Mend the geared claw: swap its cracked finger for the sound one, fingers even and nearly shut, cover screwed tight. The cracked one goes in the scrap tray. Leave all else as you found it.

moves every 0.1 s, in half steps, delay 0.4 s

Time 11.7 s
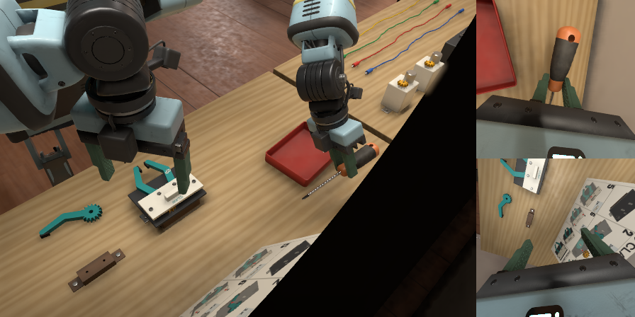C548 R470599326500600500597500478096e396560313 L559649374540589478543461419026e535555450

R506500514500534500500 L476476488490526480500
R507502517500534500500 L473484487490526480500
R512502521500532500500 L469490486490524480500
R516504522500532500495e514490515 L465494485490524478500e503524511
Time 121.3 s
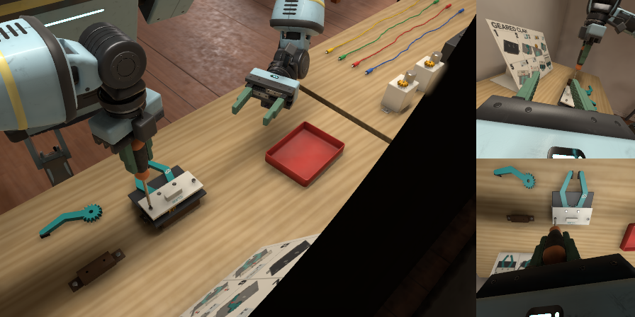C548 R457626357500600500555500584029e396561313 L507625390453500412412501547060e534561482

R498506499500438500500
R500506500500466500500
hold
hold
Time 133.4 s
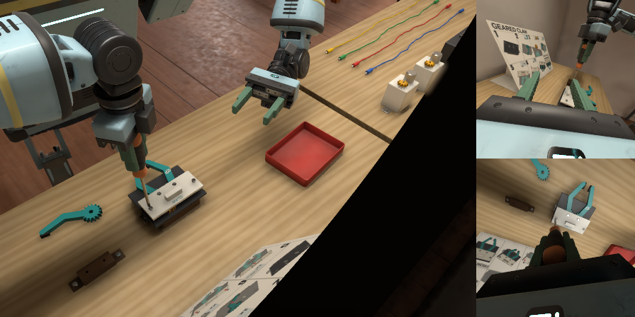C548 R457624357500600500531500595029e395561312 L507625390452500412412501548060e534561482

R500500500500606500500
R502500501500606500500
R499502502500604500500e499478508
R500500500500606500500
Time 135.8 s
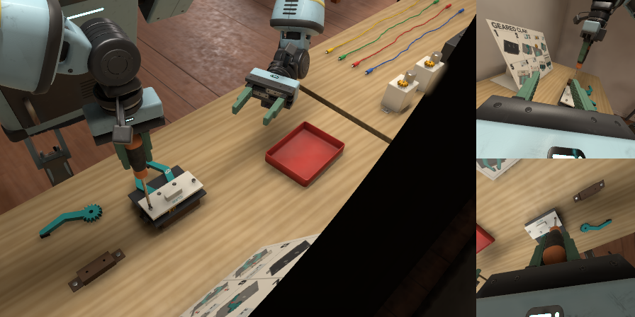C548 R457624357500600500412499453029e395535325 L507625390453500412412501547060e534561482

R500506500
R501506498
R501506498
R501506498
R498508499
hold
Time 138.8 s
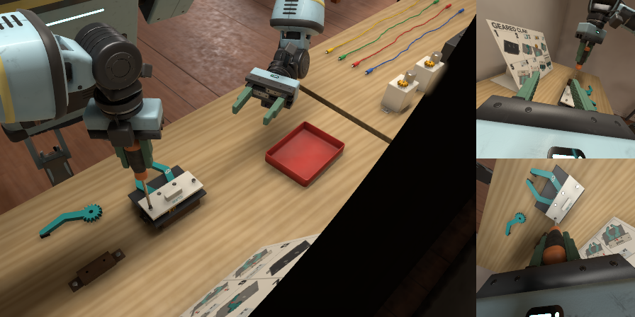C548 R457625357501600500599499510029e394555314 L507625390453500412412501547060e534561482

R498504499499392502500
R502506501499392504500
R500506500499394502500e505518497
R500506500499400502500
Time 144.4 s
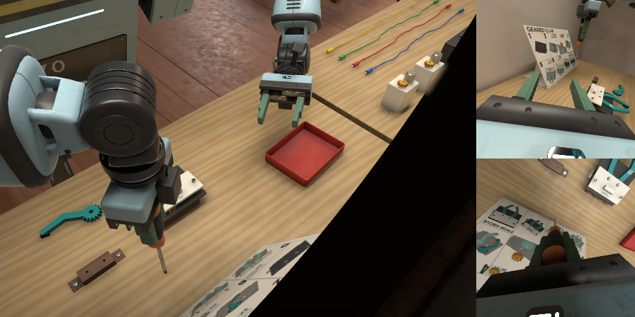C548 R471615317500600500514500599029e395563312 L522628388477508403404513524060e531568494

L522522484509484497500
L512524476509488499500e492560512
L500526473508494501500e495564503
Re500498500 L490526465510498501500e498562493
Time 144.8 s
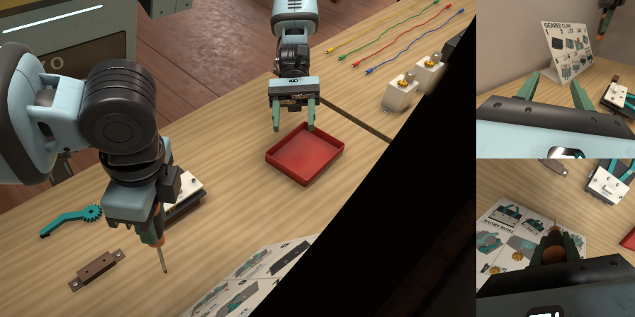C548 R472615317500600500514500599029e395562312 L530630387491512401402518511060e528576501

L480520458510504501500
L459528445513510500500e500574473
L443532442515516500500
L438512444511522497500e505554458
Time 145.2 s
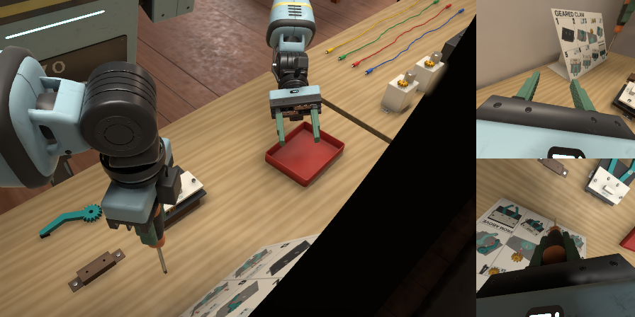C548 R471616317500600500514500599029e395564311 L533637382501519402402519503060e526589503

L427510445513526494500
L419502445512532489500e513540441
L410502448511538487500
L406498453509542484500e516524430
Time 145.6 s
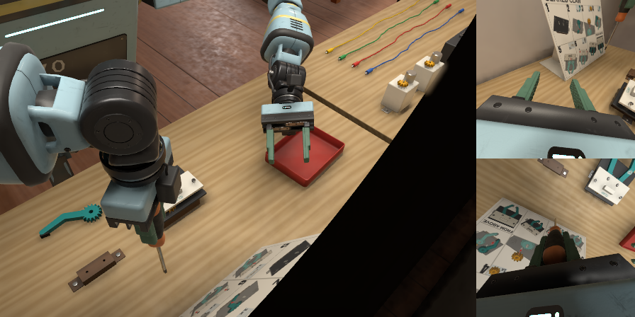C548 R472615317500600500514500599029e395562312 L526641372495527404402518510060e526603498

L402496460509544480500
L402492466508546475500e515510421
L403492475509548473500
L409490483507550471500e514492416
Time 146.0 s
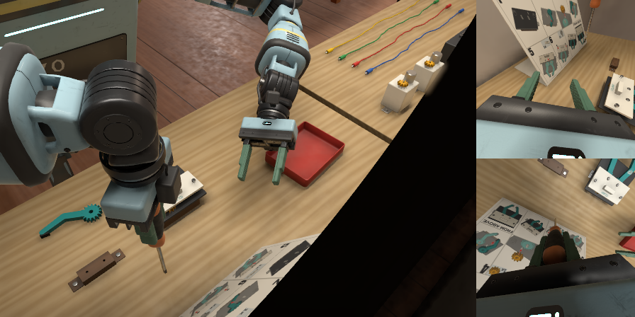C548 R472615317500600500514500599029e395562312 L509643360475536410409523534060e528613486

L412492493508550469500
L422492500507550466500e512478416
L431494507507550466500e510470417
L442494511505550464500e505464420
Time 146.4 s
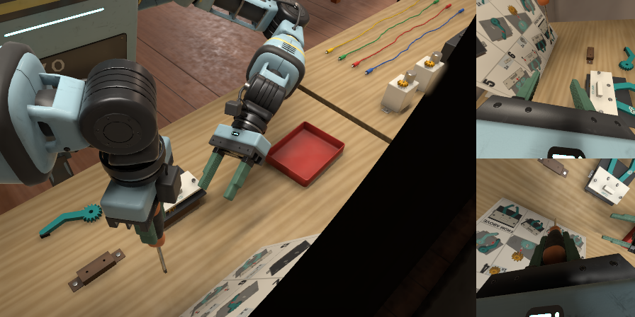C548 R472615317500600500514500599029e395561312 L490642353456546423427533560060e531616469

L451494516506548462500e501460425
L462498519506546462500e498456428
L472498522508544463500
L483498522508542463500e495450437
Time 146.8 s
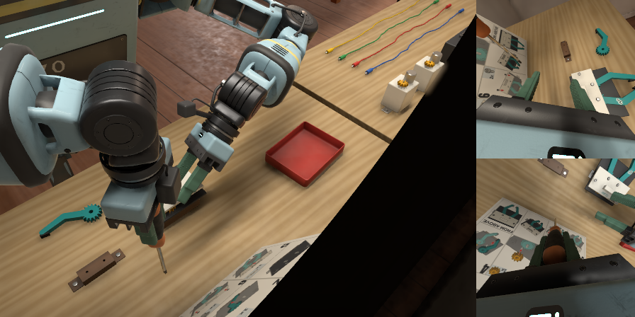C548 R471615317500600500514500599029e395562312 L470640352444564447469543585060e534612451

L491498522508538463500
L500496521507536464500e491448449
L504494520507534466500
L509492518507530466500e488450458
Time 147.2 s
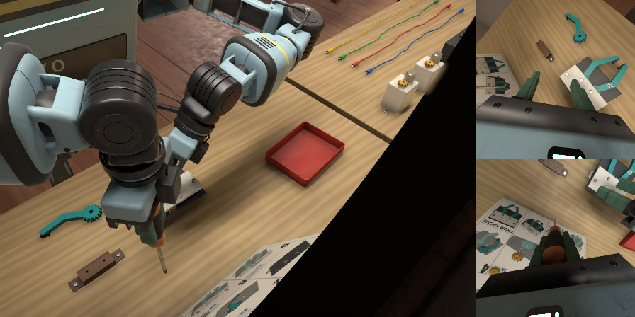C548 R472615317500600500514500599029e395562312 L462639356450581470513541590060e534603436

L512494516508526469500
L514492515507524471500e487456469
L515492513508520475500
L513490511507518479500e488464477
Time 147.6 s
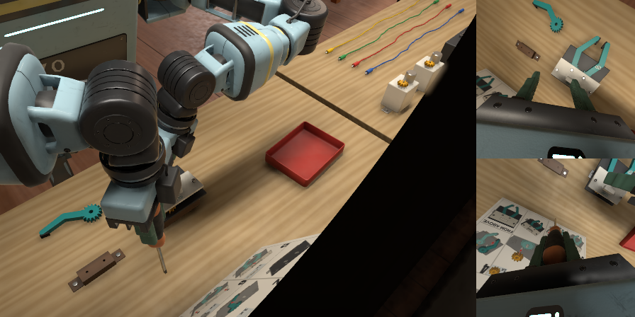C548 R472615317500600500514500599029e395562312 L461639361467593486546529584060e532592425

L514494509506514481500
L513492506503512484500
L509494505504508489500
L507496504502506492500
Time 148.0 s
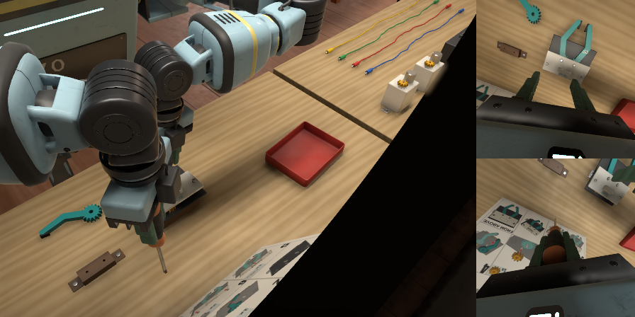C548 R472615317500600500514500599029e395561312 L464637364487599495565513575060e529583418

hold
L502498501501500498500
L500500500
hold
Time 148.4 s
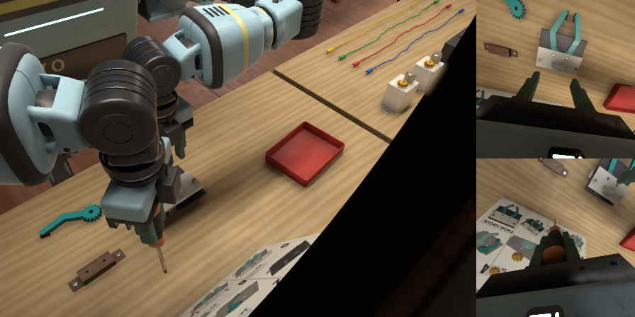C548 R472615317500600500514500599029e395561312 L467636366498600499573502569060e528579415

hold
Re499510497 L502516501e503518499
L504532501500500500497
L503550503500500500507
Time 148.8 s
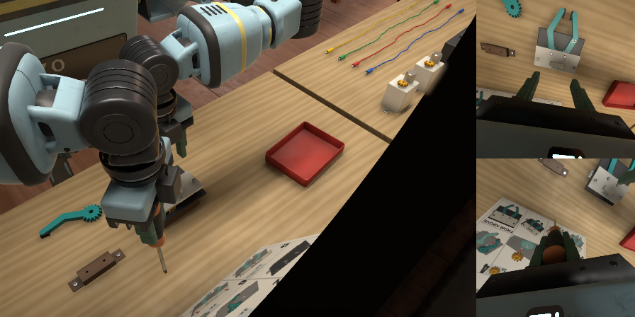C548 R472615317500600500514500599029e395561312 L467635366500600500573500568060e527578414

L502558501498500499505
L498570499
L499566496
L501550498500502500500
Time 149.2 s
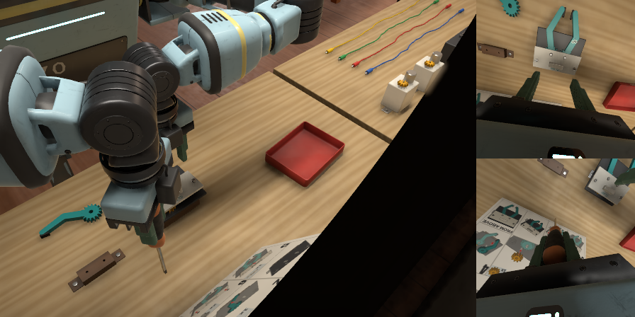C548 R471615317500600500514500599029e395563311 L467638366500600500573500568060e528582414

L502532501
L499526502
L500526500500500500503
L500522500
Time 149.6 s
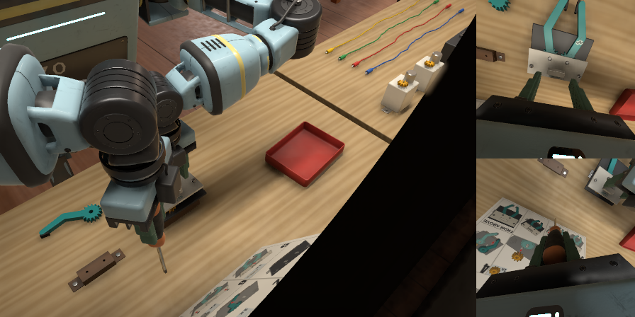C548 R472615317500600500514500599029e395563312 L467652366500600500573500568055e527589414

L499516502500500500495
L499508502
hold
hold
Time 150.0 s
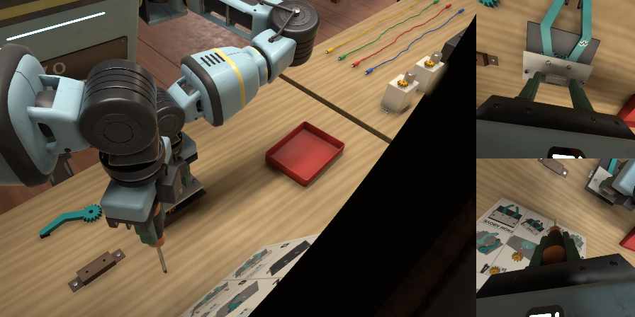C548 R472615317500600500514500599029e395563312 L468659366500600500574500567058e527593414

hold
hold
L500500500500500500495
hold
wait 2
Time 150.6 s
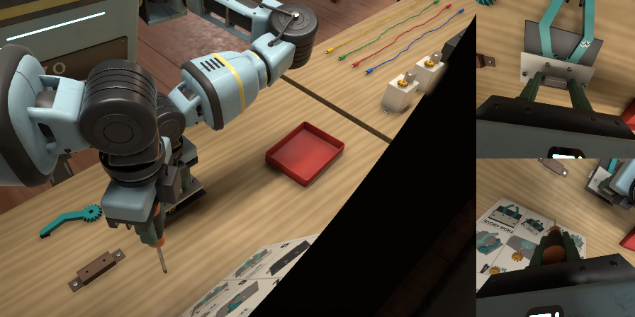C548 R472615317500600500514500599029e395563312 L468661366500600500574500567053e527594414

L502500501500500500460
L502500501500500500460
L500500500500498500490
L500500500500500500490
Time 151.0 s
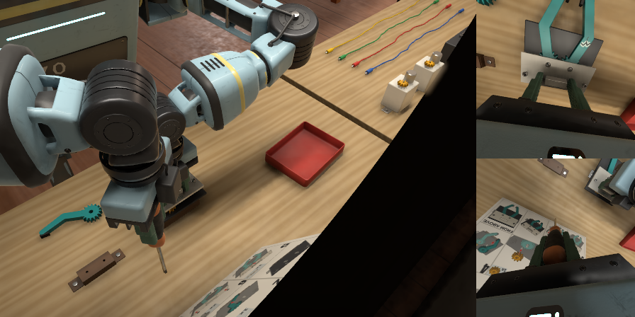C548 R472615317500600500514500599029e395563312 L468661366500600500574500567048e527594414

L500500500500500500490
hold
hold
hold
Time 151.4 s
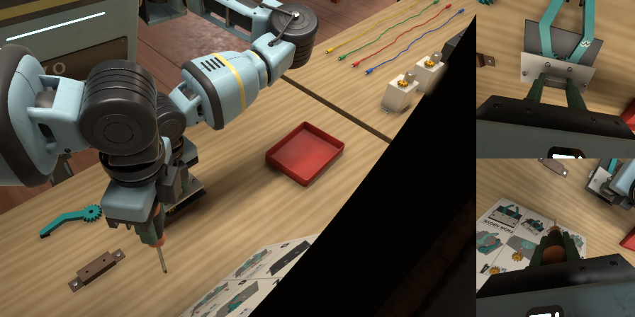C548 R471615317500600500514500599029e395563312 L468661366500600500574500568039e527594414

L500498500
L498496499
hold
L499496502
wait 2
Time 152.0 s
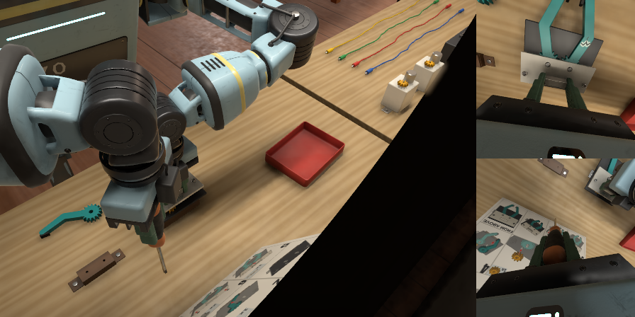C548 R472615317500600500514500599029e395563312 L468661366500600500574500568039e527594414

hold
L501498498
L501496498
L501494498
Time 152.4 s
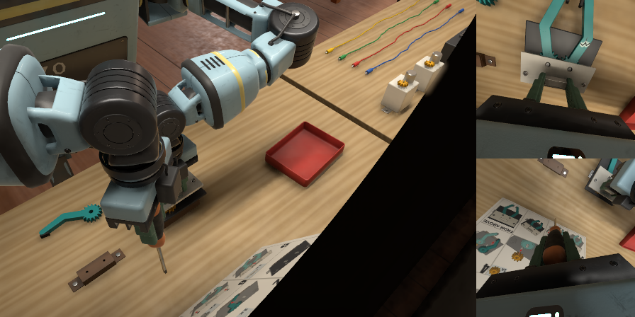C548 R472615317500600500514500599029e395563312 L468660366500600500574500568039e527594414

L500494500
hold
hold
hold
Re501510498 L499494502e505508497
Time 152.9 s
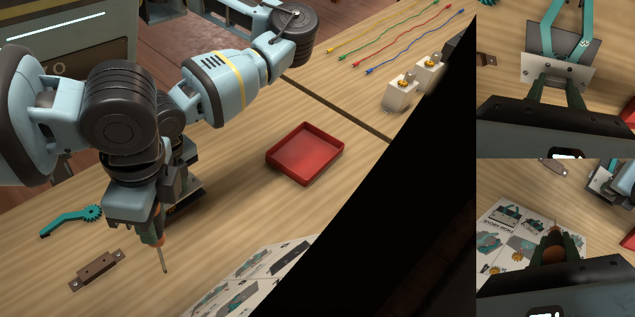C548 R472615317500600500514500599029e395563312 L468660366500600500574500568039e527593414

L499486502
L499480502
L503472497
L513484498
L527488494
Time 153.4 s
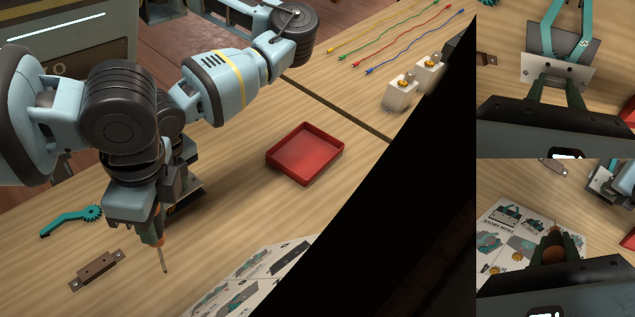C548 R472615317500600500514500599029e395563311 L468659366500600500574500568039e527594414

L544496493
L558502496
L564504495
L565504494
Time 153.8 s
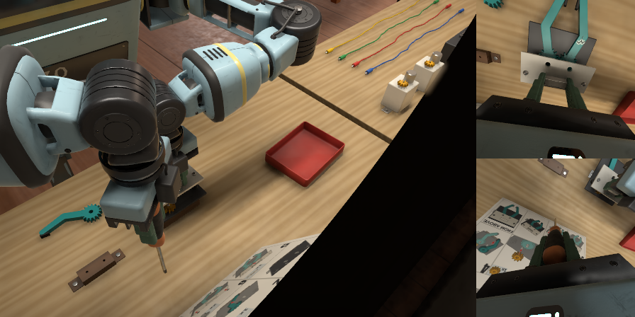C548 R471615317500600500514500599029e395564311 L469655366500600500574500568039e528592415

L564504491
L561506492
L557510493
L555512492
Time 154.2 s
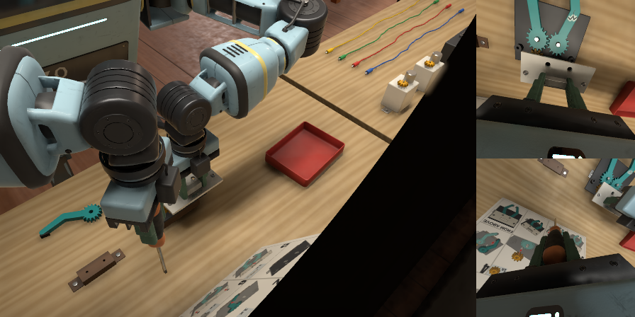C548 R472615317500600500514500599029e395564311 L480654365500600500574500568039e532591421

L553514492
L549518492
L537524497
L523528499
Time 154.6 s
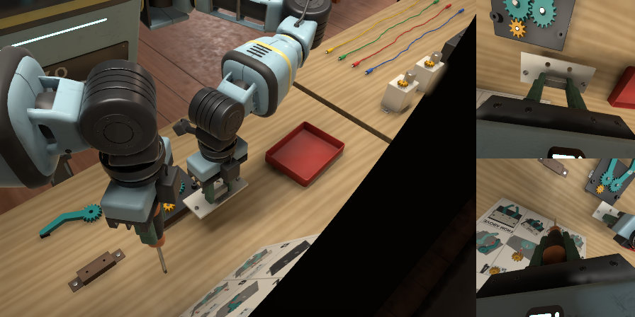C548 R472615317500600500514500599029e395564311 L492656363500600500574500568039e535592428

L509530499e498506499
L501530498
L498524499
L499518502
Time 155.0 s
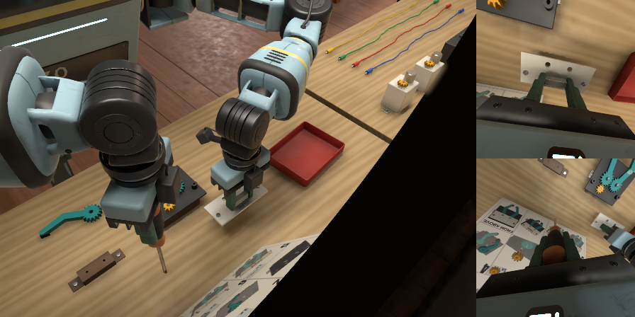C548 R472615317500600500514500599029e395564311 L503660362500600500574500568039e536593431

L500508500
hold
hold
hold
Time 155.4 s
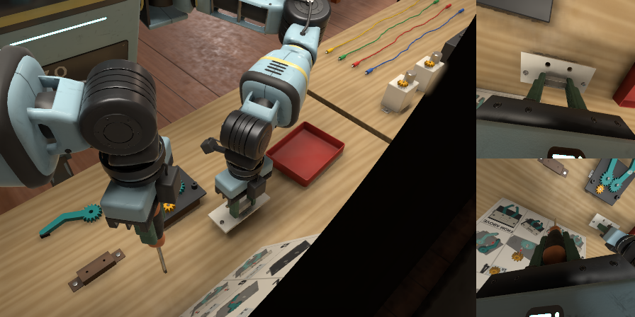C548 R472615317500600500514500599029e395564311 L505666361500600500574500568039e535595430

L500504500
L500510500
L498514499
L498512499
L498510499
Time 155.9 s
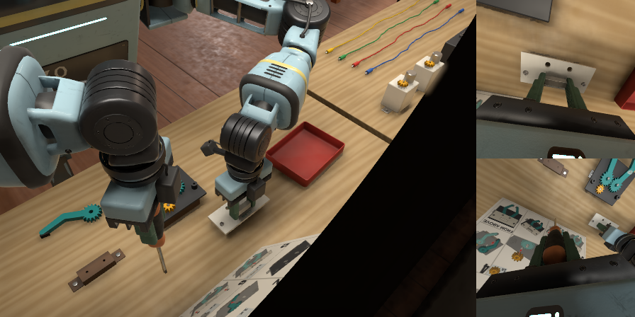C548 R472615317500600500514500599029e395564311 L504667361500600500574500568039e535596430

L500508500
L499506502
L501506503
L500504500
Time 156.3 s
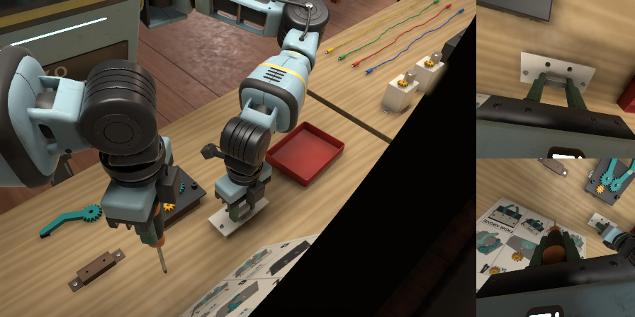C548 R472615317500600500514500599029e395564311 L504670361500600500574500568039e535597430

L501504498
hold
L500504500
hold
